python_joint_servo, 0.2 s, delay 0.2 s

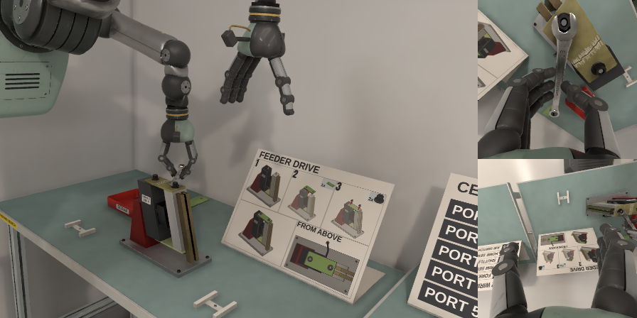R joints -12 127 23 124 -74 33 50, 406 -372 471, 0 0 -100, 0 100 0, 126, tips 0 -75 145, 23 74 147, 0 74 147, -23 74 147. L joints 91 7 -106 93 -72 -1 132, 480 -34 222, 3 -3 -100, -71 70 -5, 8, tips 0 14 145, 23 -10 146, 0 -12 146, -23 -12 146. Torso joints 856. Base. Camera -239 -937 598, 70 66 -28, 70 -71 6
right.servo_j([-0.206, 2.212, 0.403, 2.166, -1.291, 0.583, 0.880])
right.gripper.move(0.126)
right.move_thumb(0.000, -0.075, 0.145)
right.move_index(0.023, 0.074, 0.147)
right.move_middle(0.000, 0.074, 0.147)
right.move_ring(-0.023, 0.074, 0.147)
left.servo_j([1.594, 0.116, -1.849, 1.626, -1.257, -0.025, 2.305])
left.gripper.move(0.008)
left.move_thumb(0.000, 0.014, 0.145)
left.move_index(0.023, -0.010, 0.146)
left.move_middle(0.000, -0.012, 0.146)
left.move_ring(-0.023, -0.012, 0.146)
torso.move(0.856)
base.move(0.000, 0.000, 0.000)

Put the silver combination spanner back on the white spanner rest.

right.servo_j([-0.207, 2.213, 0.404, 2.166, -1.290, 0.583, 0.881])
left.servo_j([1.598, 0.122, -1.854, 1.622, -1.250, -0.027, 2.269])
left.gripper.move(0.000)
left.move_thumb(0.000, -0.003, 0.138)
left.move_index(0.023, 0.004, 0.140)
left.move_middle(0.000, -0.006, 0.144)
left.move_ring(-0.023, -0.003, 0.142)
